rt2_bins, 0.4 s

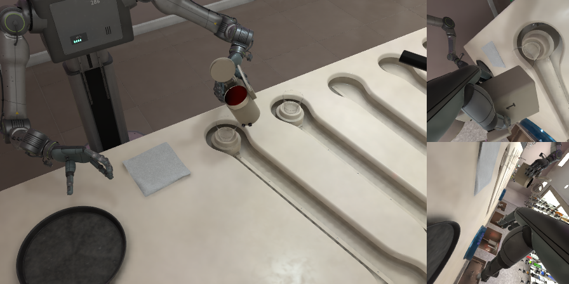R 746 -238 162, 98 0 -21, 0 100 0, 114, tips 18 -13 147, 25 124 148, 5 125 149, -15 125 145, -33 123 122. L 674 378 224, 95 -17 -27, 28 85 44, 75, tips 18 -8 148, 26 -99 149, 6 -101 149, -14 -101 145, -33 -97 130. Camera 1661 -295 1251, -59 34 -73, 50 87 0

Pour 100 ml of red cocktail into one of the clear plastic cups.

0 128 128 128 128 128 128 0 128 128 128 128 128 128 128 128 128 128 128 128 128 128 128 100 166 83 173 123 119 122 129 128 129 128 128 128 127 129 128 128 128 128 128 128 128
